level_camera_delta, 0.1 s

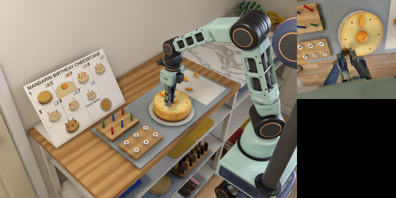R 105 874 1015, -1 100 0, 59 1 81, 17. Base. Camera 1016, 1 65 76, 100 -1 0

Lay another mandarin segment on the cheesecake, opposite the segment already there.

R542506524500509499494 B500500500
